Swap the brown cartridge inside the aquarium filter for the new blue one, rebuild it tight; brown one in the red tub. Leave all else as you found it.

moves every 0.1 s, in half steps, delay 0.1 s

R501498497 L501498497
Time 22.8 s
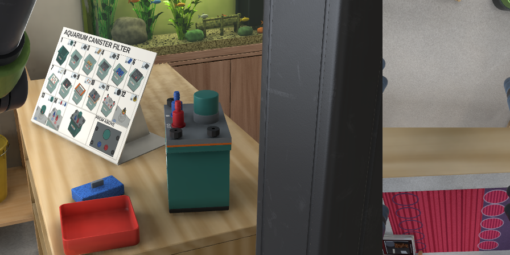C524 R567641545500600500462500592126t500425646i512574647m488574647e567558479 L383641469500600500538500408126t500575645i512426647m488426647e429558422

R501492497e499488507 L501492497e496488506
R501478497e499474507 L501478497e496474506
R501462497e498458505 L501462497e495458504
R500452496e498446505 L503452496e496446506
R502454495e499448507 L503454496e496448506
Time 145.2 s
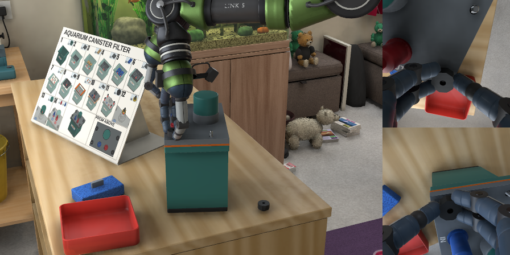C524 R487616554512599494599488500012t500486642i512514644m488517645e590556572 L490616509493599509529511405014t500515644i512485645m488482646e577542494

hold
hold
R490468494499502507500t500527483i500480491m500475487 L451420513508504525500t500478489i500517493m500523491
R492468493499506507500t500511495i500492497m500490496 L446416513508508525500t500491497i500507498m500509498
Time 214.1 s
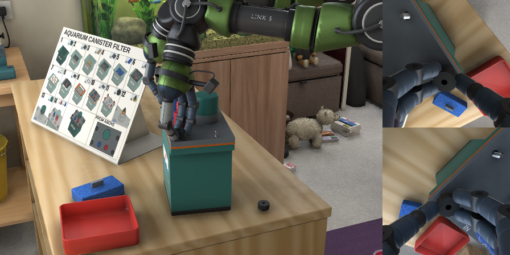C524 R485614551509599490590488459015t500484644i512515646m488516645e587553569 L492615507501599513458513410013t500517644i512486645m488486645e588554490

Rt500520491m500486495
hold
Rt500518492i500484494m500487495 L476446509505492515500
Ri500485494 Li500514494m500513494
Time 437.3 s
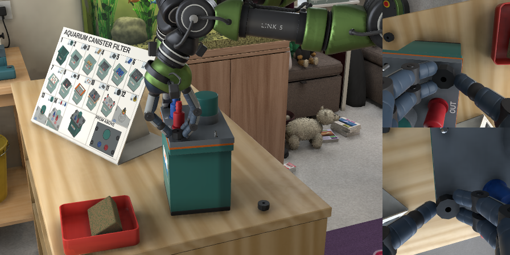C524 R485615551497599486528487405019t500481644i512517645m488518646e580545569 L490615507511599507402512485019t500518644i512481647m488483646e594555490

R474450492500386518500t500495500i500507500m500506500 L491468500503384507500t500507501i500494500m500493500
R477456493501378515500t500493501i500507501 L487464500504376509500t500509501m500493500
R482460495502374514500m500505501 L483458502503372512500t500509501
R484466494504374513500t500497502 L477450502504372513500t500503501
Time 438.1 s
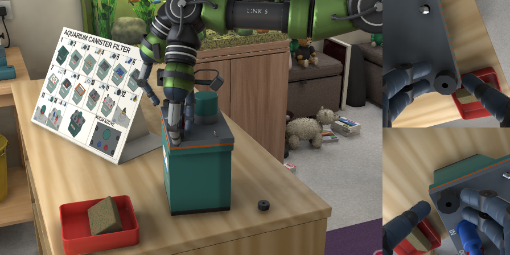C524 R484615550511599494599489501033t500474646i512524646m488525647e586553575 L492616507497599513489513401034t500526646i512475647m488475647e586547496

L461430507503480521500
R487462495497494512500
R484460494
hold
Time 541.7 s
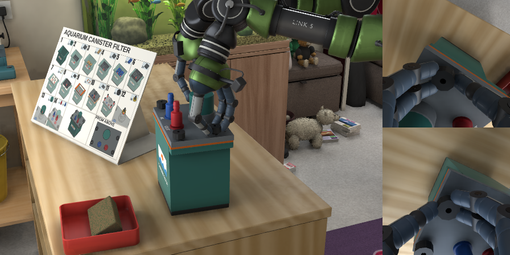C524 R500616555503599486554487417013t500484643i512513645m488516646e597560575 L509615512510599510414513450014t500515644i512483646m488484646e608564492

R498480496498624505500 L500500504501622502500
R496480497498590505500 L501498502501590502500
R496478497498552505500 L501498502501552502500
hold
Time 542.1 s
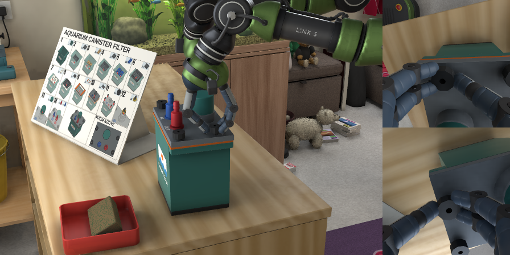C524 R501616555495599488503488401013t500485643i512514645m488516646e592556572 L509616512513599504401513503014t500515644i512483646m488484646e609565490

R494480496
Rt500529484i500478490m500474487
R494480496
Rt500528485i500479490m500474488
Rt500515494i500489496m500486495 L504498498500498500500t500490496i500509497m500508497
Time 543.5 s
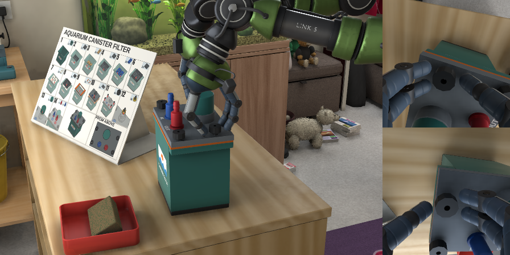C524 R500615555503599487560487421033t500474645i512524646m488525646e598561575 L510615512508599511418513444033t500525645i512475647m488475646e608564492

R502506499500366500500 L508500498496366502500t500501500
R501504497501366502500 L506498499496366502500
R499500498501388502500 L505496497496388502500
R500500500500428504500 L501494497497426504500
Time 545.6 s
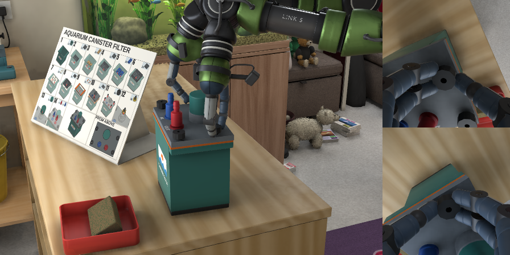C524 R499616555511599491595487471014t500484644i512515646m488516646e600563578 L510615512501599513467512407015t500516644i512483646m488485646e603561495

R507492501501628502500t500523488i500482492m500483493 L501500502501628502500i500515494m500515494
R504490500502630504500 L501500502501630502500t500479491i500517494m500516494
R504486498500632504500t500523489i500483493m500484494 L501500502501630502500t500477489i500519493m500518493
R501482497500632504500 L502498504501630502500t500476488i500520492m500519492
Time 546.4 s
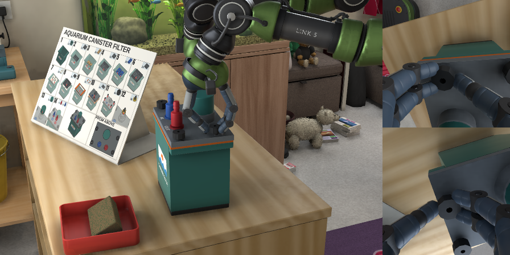C524 R500616555495599488501488401013t500485644i512515646m488516646e592556572 L509615512513599504401513504013t500515644i512483646m488485646e609565490

Rt500521490 Lt500480491i500518493m500517493
hold
Rt500515494i500487495m500488496 Lt500485494i500513495m500513495
R496480497498498505500t500505498i500496499m500496499 L504498498500498500500t500495498i500505498m500504498
R496480495498494505500t500499500i500501500m500501500 L503500496500494500500t500501500i500499500m500499500
R496482497498482505500t500498500i500502500m500502500 L503500496500482500500t500502500i500498500m500498500
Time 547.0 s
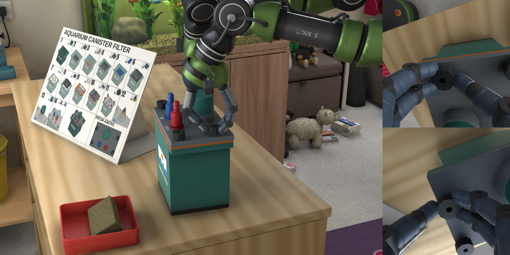C524 R500615555495599488500488401015t500484644i512516646m488517646e592556572 L509615512513599504401513505015t500516644i512482646m488484646e609565489

R496486497498464505500t500497500i500503500m500503500 L503500496498464501500t500503500i500497500m500498500
R496490497500432504500t500497500i500504500m500504500 L507500497498432501500t500504500i500497500m500497500
R497494499499402503500t500493500i500508500m500507500 L507502497498402501500t500507501i500493500m500492500
R497496499501380502500t500493501 L507502497498380501500t500507501m500492500
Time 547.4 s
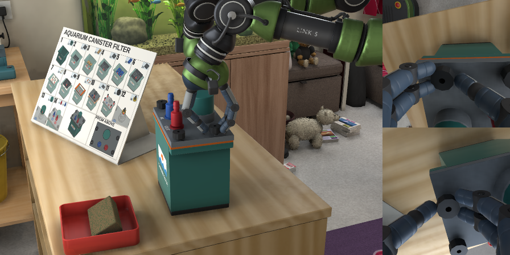C524 R500615555498599487522488403023t500480645i512519647m488520647e595558573 L509615512512599507402513483022t500519644i512479646m488481647e610565490

R498500501501370502500i500505500m500504500 L506502499498370501500i500497500m500495500
R500504500501366502500 L506500499498366501500
R503506501501366502500 L506500499498366501500t500502500
R502502499501366502500 L506498499496366502500
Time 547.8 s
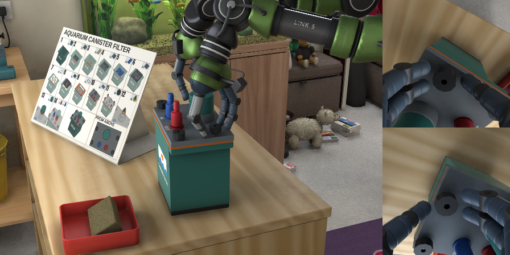C524 R500615555507599488580487441034t500474646i512525647m488525647e599562576 L510616512505599513437513424033t500525645i512475646m488474647e606563493

R501500497501374502500 L504494498496372502500
R499500498499408503500 L502494499496406502500
R502500499499446503500 L499492498499446503500
hold
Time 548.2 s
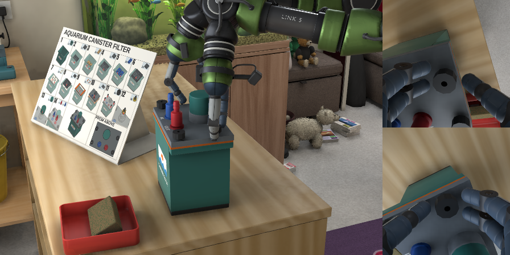C524 R499615555513599495599487500034t500474646i512525647m488525647e600562579 L510616512497599512495511401034t500526645i512475646m488474647e601559496

R504500500
hold
hold
R504500500500502500500t500505500i500495500m500492500 Lt500492500i500508500m500509500
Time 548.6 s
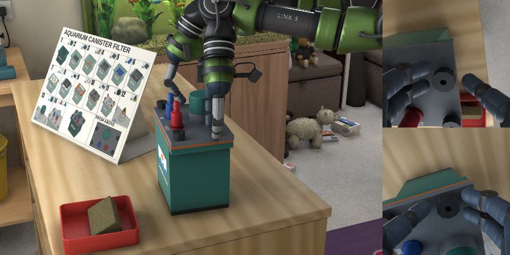C524 R499615555512599495599488506034t500474646i512525647m488525647e600563579 L510616511496599512500512401034t500526645i512475646m488474647e601559496

R504500500500504500500m500490500 L499494503499504503500t500496499i500503499m500504499
R504500500500508500500t500505500i500495500m500495500 L501494502499508503500t500482494i500514496m500515496
R504502500500512500500t500505500i500495500m500495500 L503496501501514502500t500496500i500504500m500505500
R503502501500524500500t500505500i500495500m500499500 L502498499500524500500
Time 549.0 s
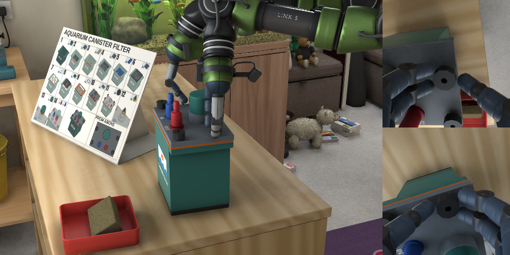C524 R500615555512599495599488504024t500478646i512521647m488518647e600563579 L510615512495599512499511401021t500519644i512480645m488481646e601559496

R503500501500540500500t500501500i500499500 L502500499500540500500t500494498i500504499m500504499
R503500501500570500500t500508497i500494498m500493498 L502502499500570500500t500477488i500518492m500517492
R505500502500596500500t500515493i500490495m500487495 L500502500500596500500t500472484i500522490m500521490
R505498502501616502500t500516492i500488495m500486494 L501502502500618500500t500476488i500518492m500518492
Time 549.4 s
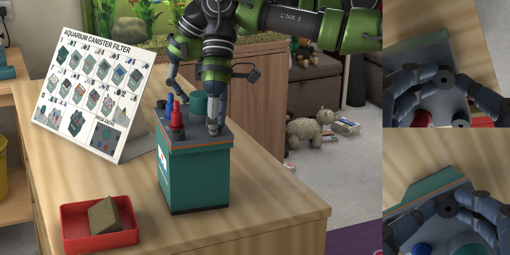C524 R500615555511599491597487478017t500482645i512517646m488517647e600562578 L510615512499599513473512404014t500516643i512484645m488485645e604561495

R505496502501626502500t500517492i500488495m500486494 L501500502500626500500t500473485i500523490m500522490
R505492502501630502500t500520490i500486494m500484493 L501500502501630502500t500469481i500527487m500526487
R504488500500630504500t500526486i500480491m500479490 L501500502501630502500t500466476i500530484m500529484
R502482499500630504500t500529483i500478490m500476488 L502500504501630502500t500466477i500529485
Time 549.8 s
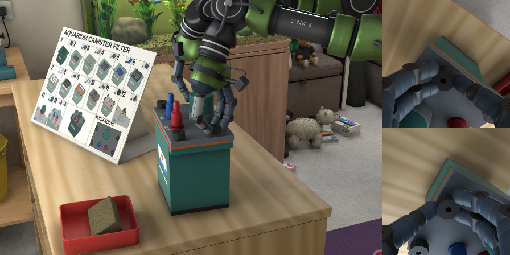C524 R500616555504599486562487422014t500484644i512515645m488515646e597560575 L509616512509599511419513443013t500515643i512484645m488486645e608564492

R499478498500624504500t500530482i500477489m500474487 L502500504501624502500t500467478
R496478497500592504500t500531482i500476489 L503498501501590502500
R496476497m500473486 L503498501501552502500
Rt500531482i500475488m500472486
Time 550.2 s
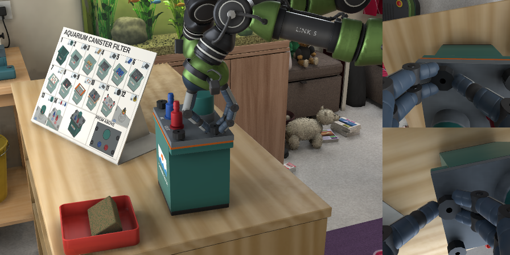C524 R500616555496599488505488401013t500485643i512515645m488515646e592556572 L509616512513599504401513500012t500514642i512484645m488485645e609565490

hold
hold
hold
Rt500516493i500487495m500485494 L504500498501498502500t500482491i500516493m500516493
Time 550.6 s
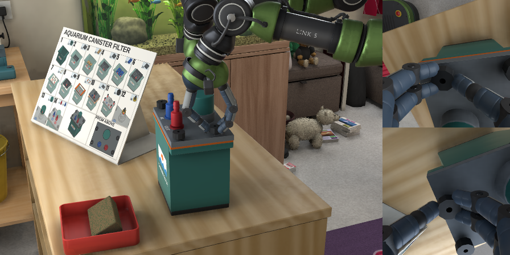C524 R500616555495599488500488401013t500485643i512515645m488515646e592556572 L509616512513599504401513505012t500514642i512484645m488485645e609565490

R494478496498494505500t500501500i500499500m500499500 L503500496501494502500t500499500i500501500m500501500
R495480498498480505500t500499500i500501500m500501500 L503500496501482502500t500501500i500499500m500499500
R495484498498462505500t500498500i500502500m500502500 L505500497500464500500t500502500i500498500m500498500
R495488498500430504500t500497499i500503499m500503499 L505500497500432500500t500503500i500497500m500498500
R496492497499402503500t500494500i500505500m500507500 L505500497500402500500t500503500i500497500m500498500
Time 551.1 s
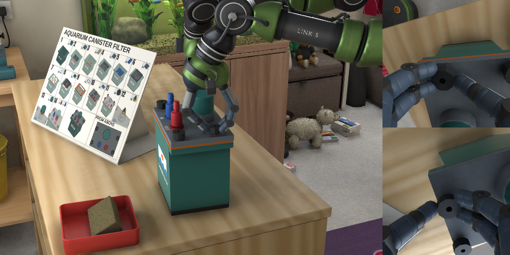C524 R500615555496599487511488401018t500482644i512518646m488518646e593557573 L509615512512599505401513494018t500517643i512481645m488482646e610565490

R499496498501380502500t500492501i500507500m500508500 L505500497500380500500t500503500i500497500m500498500
R500500500501370502500t500493502i500505501 L505500497498370501500
R500504500501366502500t500497501m500503500 L505500497496366502500
R500506500500366500500t500499501i500502501 L505500497496366502500m500498500
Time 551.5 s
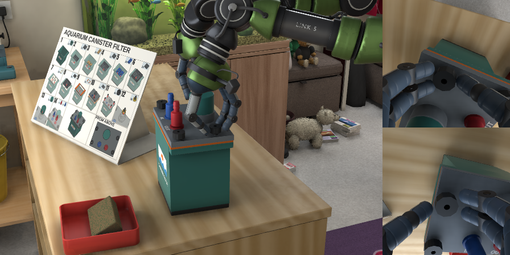C524 R500615555504599487568488427033t500474645i512524646m488525646e598561575 L510615512507599512424513437024t500520643i512478645m488480646e608564493

R500504500500366500500 L504498500496366502500t500502501i500499500m500496500
R502502499501374502500 L503494501499372503500t500504502i500498501m500496501
R500500500500408504500 L503494501499406503500t500504502
R502500499500446504500 L502492499499446503500t500504502i500498501m500498501
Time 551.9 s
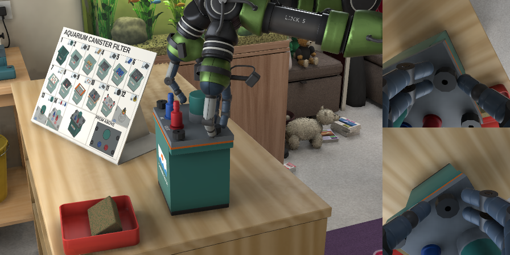C524 R500615555513599494599487490034t500474645i512525646m488525646e600562578 L510616512497599513485512402028t500523644i512477646m488477646e602560496

L500490500
Lm500499500
Li500499500
hold
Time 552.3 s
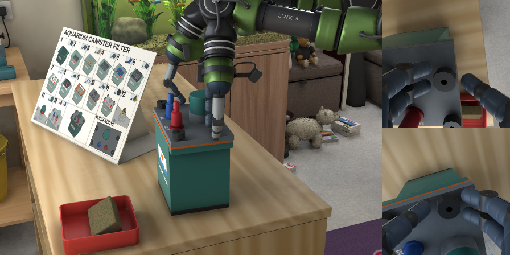C524 R499615555512599496599488505034t500474645i512525647m488525646e600563579 L510615512495599512500512401032t500525645i512476646m488476647e601559496

Rt500508500i500492500m500492500 Lt500495500i500504500m500505500
R504500500499502498500t500504499i500497499m500497500 L501496502501502502500i500507500
R504500500500506500500t500518493i500486495m500486496 L501498502501506502500t500495500i500505500m500505500
R504500498500510500500t500504500i500495500m500496500 L503498501500510500500t500495500i500505500m500505500
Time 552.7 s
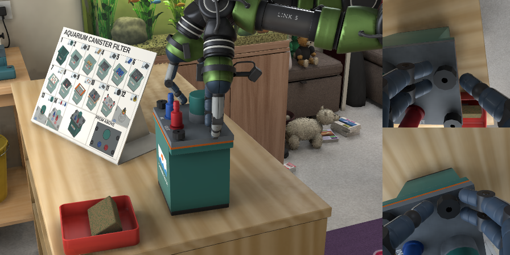C524 R499615555512599495599488505024t500479645i512521646m488521646e600563579 L510615512495599512500512401025t500522645i512479646m488479647e601559496

R504500498500518500500i500498502m500497501 L502498499498518501500t500495500i500505500m500505500
R504500500500530500500t500506499i500496500m500494499 L504498498498530501500t500490497i500508498m500508498
R504502500500554500500t500524488i500482492m500480492 L502500499500554500500t500478489i500517493m500517493
R505502502500584500500t500536475i500471484m500471484 L500502500502584499500t500472484i500521490m500521490
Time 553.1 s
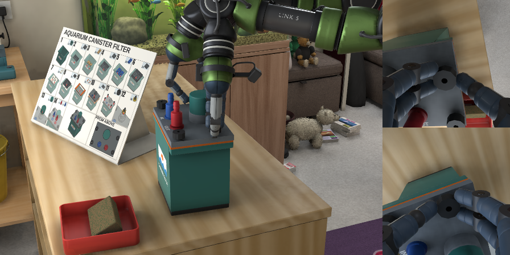C524 R499615555512599494599488494017t500483644i512517646m488517646e600563578 L510615512497599512489511401017t500518645i512484646m488484646e602560496

R507498501500608500500t500530481i500477488m500476488 L498500501502608499500t500477487i500518492m500517492
R507496501501622502500t500530482i500475488m500474488 L499498503501624502500t500477489i500519492m500518493
R506492499501628502500t500532480i500472486m500472486 L499498503501628502500t500476488i500521491m500519492
R504488500500632504500t500535478i500471485m500470485 L500498504501630502500t500473486i500523490m500521491
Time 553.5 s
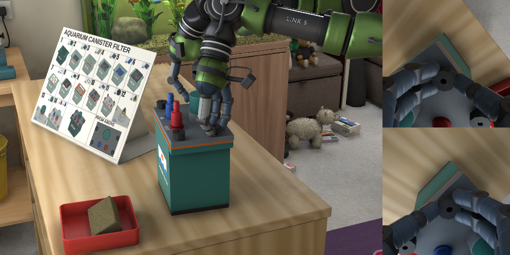C524 R500616555507599488580487442013t500485643i512515645m488515645e599561576 L510616512506599512437513423013t500516644i512484646m488485646e607563493

R503484496500632504500 L502498504501630502500
R500480496498632505500m500471485 L502498504503630501500
R497478495498610505500t500534478 L502498504504608503500
R496476495499572507500 L501498502502570504500t500474487i500522490m500520491
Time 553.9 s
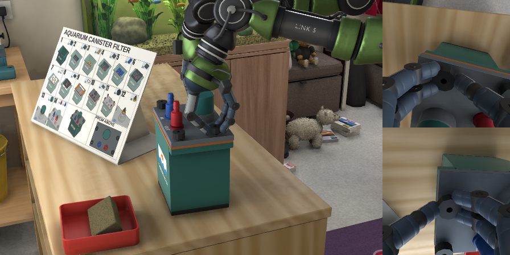C524 R500616556498599486522487403012t500486643i512515645m488515645e593557573 L509616512513599506402514483013t500516644i512485646m488486646e609565490

L503498501502534504500
L503498501t500476488i500521490m500520491
Rt500533479i500472486m500471486 Li500521491
R493478495 Lt500481492i500517493m500515494
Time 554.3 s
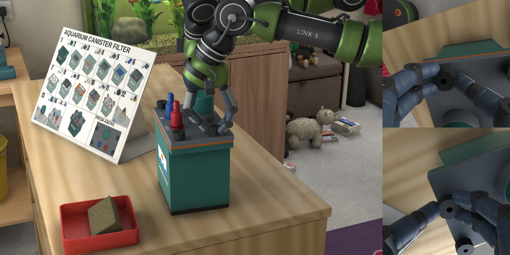C524 R500616555494599488500488401012t500486643i512515645m488515645e592556572 L509616512513599504401513505013t500515644i512485646m488485646e610565489

Rt500526486i500478490m500478490 Lt500488496i500511496m500510496
R493478495498498505500t500509496i500492497m500492497 L503498501500498500500t500496499i500504499m500504499
R493480495498494505500t500499500i500501500m500501500 L503500501500494500500t500500499i500499500m500499500
R494482496498482505500t500498500i500502500m500502500 L502500499500482500500t500502500i500498500m500498500
R495484498498464505500t500498500i500503500m500503500 L504500498500466500500t500503499i500497499m500498499
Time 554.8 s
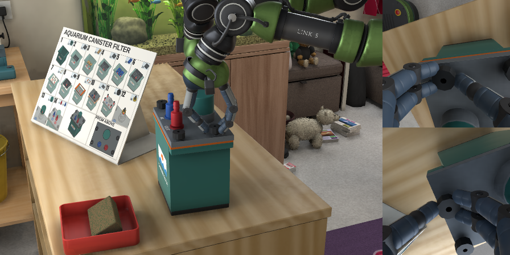C524 R500615555495599488500488401015t500484643i512515645m488516646e592556572 L509615512513599504401513504016t500517644i512483646m488484646e610565489

R496488500500432504500t500498500i500504500m500504500 L505502497500434500500t500504500i500497500m500497500
R496494500499402503500t500494501i500507500m500507500 L507502497500402500500t500506501i500493500m500493500
R497498499501380502500t500492502i500506501 L507502497498380501500t500506501m500492500
R499500498501370502500t500492502i500505501m500504501 L505500497498370501500t500505501i500496500m500495500
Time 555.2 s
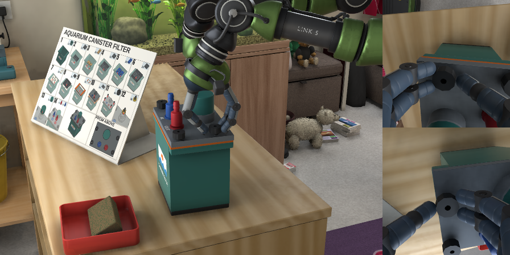C524 R500615555500599486538487408026t500479644i512521645m488522646e596559574 L510616512511599509406513467026t500522644i512478646m488479646e609565491

R502504499501366502500t500497501m500502501 L504500500496366502500
R503506501503366501500 L506500499496366502500
R503504501501366502500 L506498499496366502500
R503502501501374502500 L505496497496372502500
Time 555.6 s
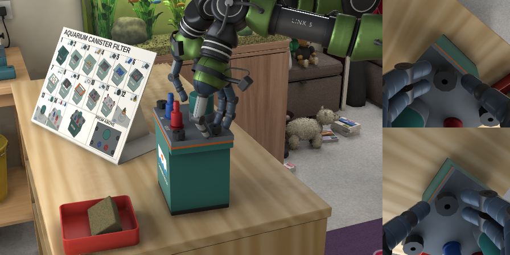C524 R500615555509599490589487457034t500474645i512524646m488525647e600562577 L510615512502599514452513413033t500525645i512475646m488475646e605562494

R503500501499408503500 L504494498499406503500
R502500499499448503500
L498490501499480503500
hold
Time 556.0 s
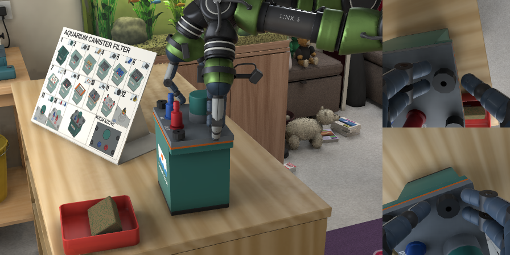C524 R499615555512599495599488502034t500474645i512524646m488525647e600563579 L510616512496599512498512401033t500525645i512475646m488475646e602560496

R504500500
hold
Rt500508500i500492500m500495500 Lt500493500i500508500m500508500
Rt500510500i500491500 L501496502501502502500t500496499i500503499m500503499
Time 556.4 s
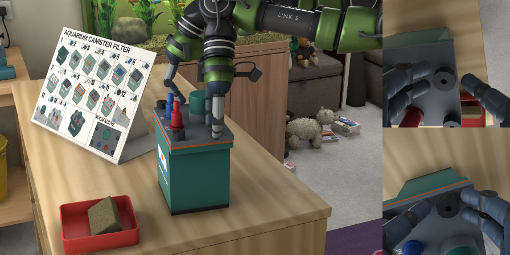C524 R499615555512599495599488505032t500475645i512524646m488524647e600563579 L510615512496599511500511401031t500525645i512476646m488476646e601559496

R504500500500504500500t500505500i500495500m500495500 L501496502501504502500t500482494i500514496m500514496
R504500500500508500500t500505500i500495500m500495500 L500496500501510502500t500496500i500504500m500504500
R504502500500518500500m500495500 L502498499501518502500t500502501
R504502500500530500500t500507497i500494498m500495498 L503498501501532502500t500495499i500503500m500503500
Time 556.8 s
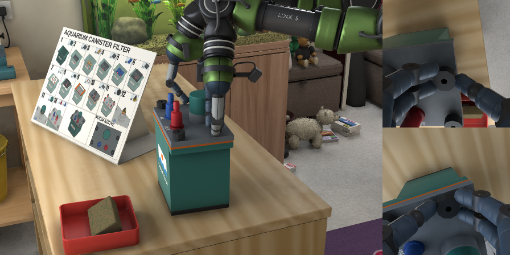C524 R499615555512599495599488502019t500482645i512517647m488519647e600563579 L510615512496599512497511401018t500518644i512483645m488483645e601559496

R505502502500554500500t500518491i500486494m500487494 L503502501500554500500t500477489i500517493m500517493
R505502502502584499500t500525486i500481491m500482491 L501502502500584500500t500466479i500526487m500526487
R506498504500608500500t500522489i500483493m500484494 L499502503500608500500t500472484i500521490m500521490
R506496504501624502500t500525487i500480491m500482492 L499500503502624499500t500471483i500524489m500523489
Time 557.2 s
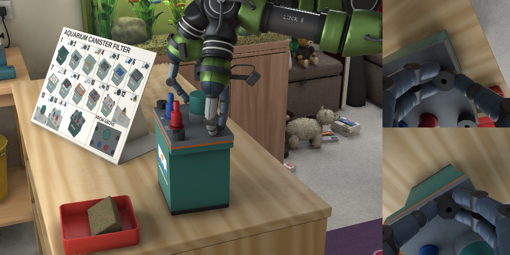C524 R499616555510599490592487464014t500485644i512515646m488516645e600562577 L510616512501599513459512409013t500515643i512485645m488485645e605562494

R505492502501630502500t500528485i500477490m500479491 L500498504501630502500t500468480i500527486m500526487
R504488500500632504500 L500498504501630502500t500466477i500529484m500528485
R502484499500630504500 L500500504501630502500t500466478
R498480496498630505500i500478490 L503498505501630502500
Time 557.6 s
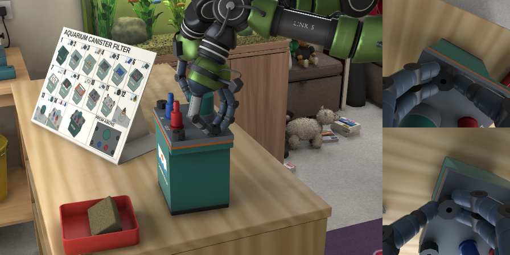C524 R500616555501599486547487413013t500485644i512514645m488516645e597560574 L509616512511599509411514457012t500515642i512485645m488485645e609564491

R496478497498610505500 L502498504501610502500
R494478496499572507500t500527486i500479490m500480491 L502498504502572504500
hold
R492478497499512507500
